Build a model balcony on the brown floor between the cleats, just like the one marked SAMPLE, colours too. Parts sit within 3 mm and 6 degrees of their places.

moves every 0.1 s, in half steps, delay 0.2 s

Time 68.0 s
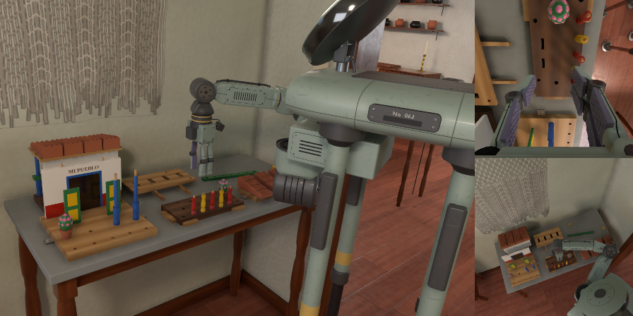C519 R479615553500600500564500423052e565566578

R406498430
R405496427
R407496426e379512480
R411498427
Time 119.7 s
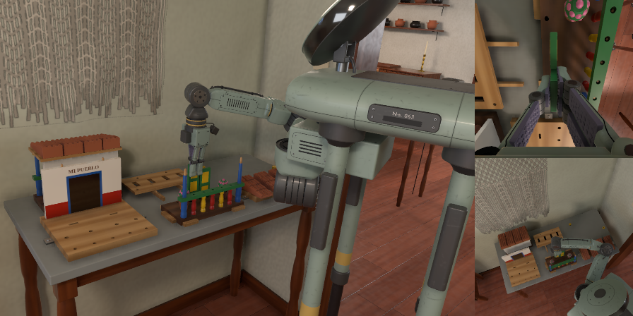C519 R477621560500600500564500423007e563578583

R500518500
R500520500
R500514500
hold
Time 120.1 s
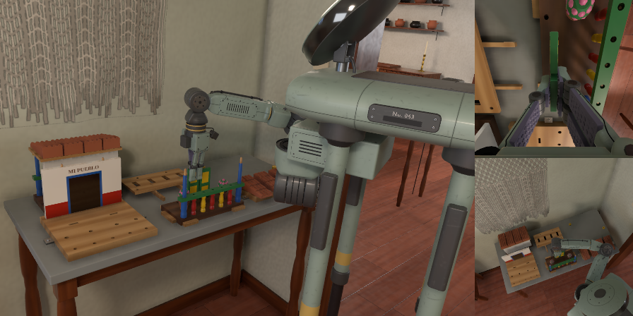C519 R477625560500600500564500423007e563581583

hold
R500500500500500500510
R500500500500500500509
hold
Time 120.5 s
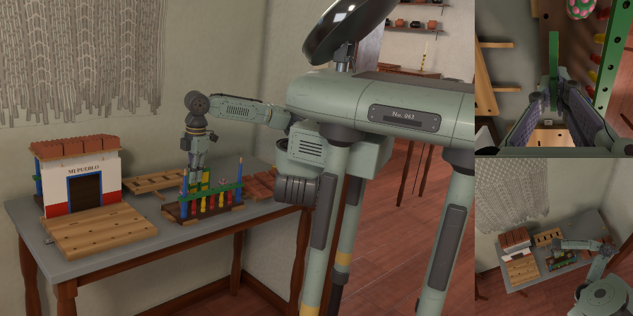C519 R477626560500600500564500423007e563582584

hold
R500496500
R500476500e499482496
R498452499e498468493
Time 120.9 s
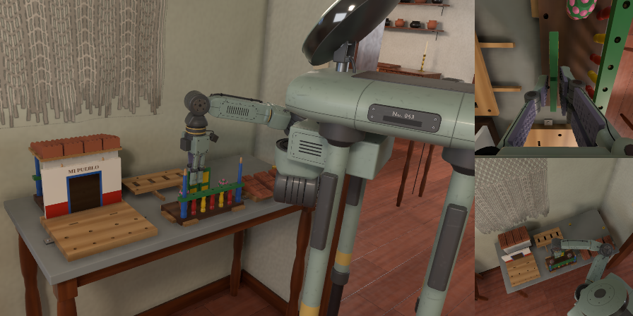C519 R477626560500600500564500423016e563582584

R496430499e490460491
R489422497500500500514e480460492
R462430487e452460494
R432446475e425460494
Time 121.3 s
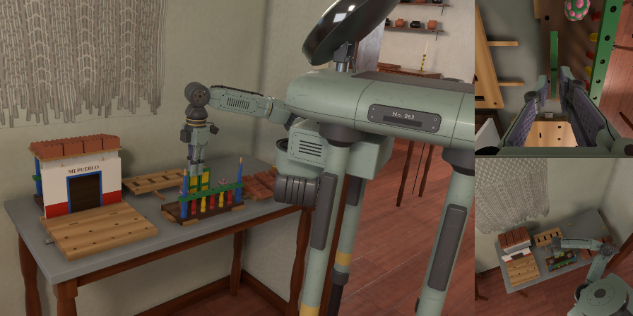C519 R477618560500600500564500423016e562576582

R407462468e401460489
R398472465
R393478461
R391482461
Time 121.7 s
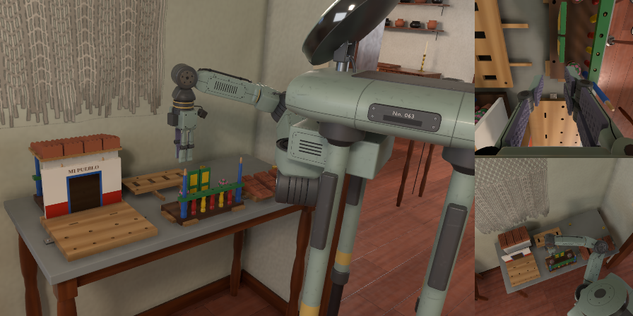C519 R465605556500600500564500423030e548568581

R389484460e391480465
R389484460e394482457
R391484459e395488452
R389486460e395496445
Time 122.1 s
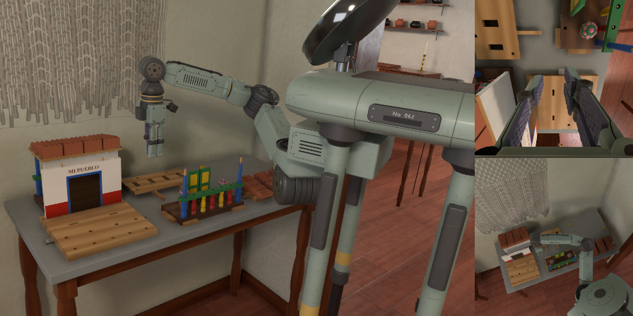C519 R443601547501600500564499423030e525564575

R388492462e398498438
R390496465e400504430
R395502468e407508428
R402510471e416514426
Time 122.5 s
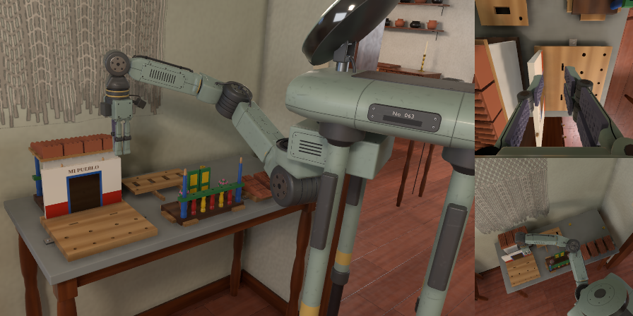C519 R420598539501600500564499423030e503562563

R430520481e442516449
R457524489e467516471
R480518498
hold
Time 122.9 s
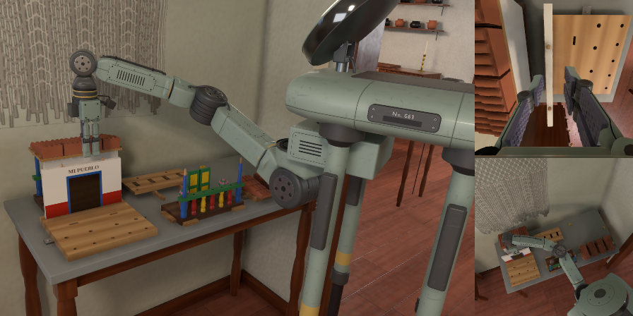C519 R401599533501600500564499423030e486565549

hold
hold
R499510502
R498522499
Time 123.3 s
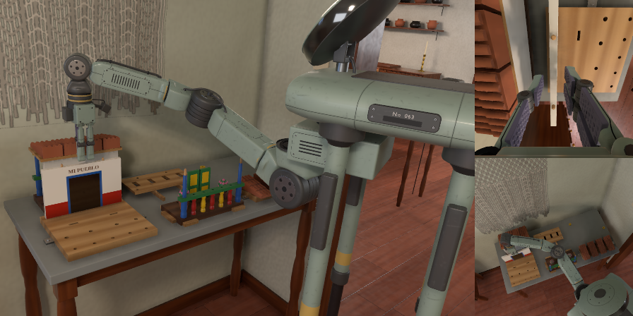C519 R399601532500600500564500423030e484566547

R498540499
R500552500
R500554500
R500544500e504514514
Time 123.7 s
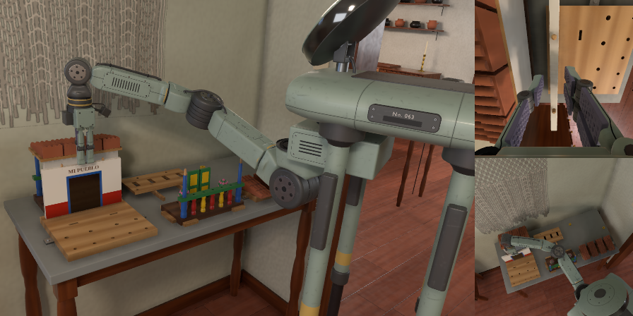C519 R398606532500600500563500423030e484568549

R500524500
hold
R500500500
R500500500500500500470
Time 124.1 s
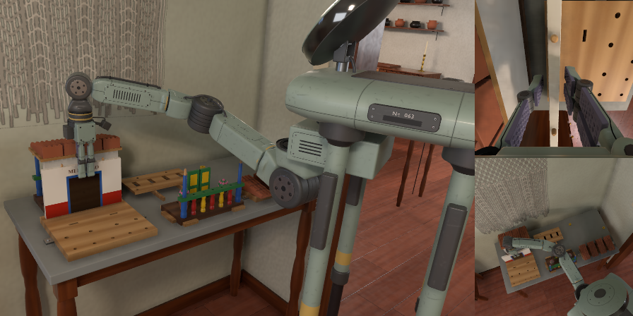C519 R398615532500600500563500423030e485571552

hold
hold
hold
hold
hold
